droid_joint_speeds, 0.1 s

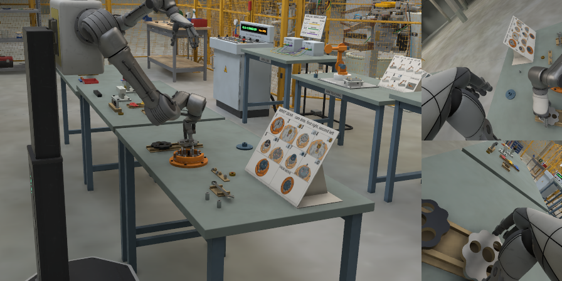R joints 32 11 -53 82 49 -57 -28, 549 79 28, 0 0 -100, 16 99 0, 62, tips 10 -4 134, 17 103 136, 7 47 76, -11 44 67. L joints 49 64 -26 128 82 -79 17, 568 212 467, 0 0 -100, -64 77 0, 104, tips 9 10 133, 25 -112 135, 6 -113 135, -11 -113 131. Torso joints 937. Base. Camera -314 -2210 743, 38 88 -28, 92 -39 2

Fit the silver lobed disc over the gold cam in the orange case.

[0.00, 0.00, 0.00, 0.00, 0.00, 0.00, 0.00, 0.54, 0.000, 0.000, 0.000, 0.000, 0.000, 0.000, 0.000, 0.000, 0.000, 0.000, 0.000, -0.016, 0.00, 0.00, 0.00, 0.00, 0.00, 0.00, 0.00, 0.00, 0.000, 0.000, 0.000, 0.000, 0.000, 0.000, 0.000, 0.000, 0.000, 0.000, 0.000, 0.000, 0.000, 0.000, 0.000, 0.00]
